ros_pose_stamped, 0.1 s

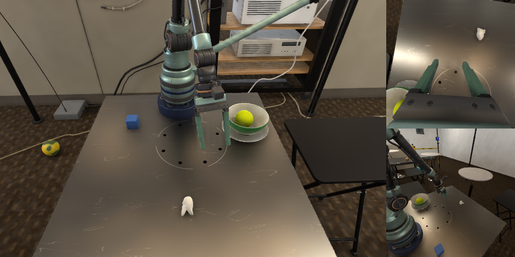R 347 108 111, 40 13 -91, 12 -99 -8, 61. Camera 831 25 570, -77 3 -64, 4 100 0
pose: {position: {x: 0.3474, y: 0.1084, z: 0.1111}, orientation: {x: -0.975, y: -0.051, z: -0.209, w: 0.054}}
gripper: {position: 0.0615}

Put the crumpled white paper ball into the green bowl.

pose: {position: {x: 0.3917, y: 0.0748, z: 0.0967}, orientation: {x: -0.966, y: 0.002, z: -0.252, w: 0.049}}
gripper: {position: 0.0578}
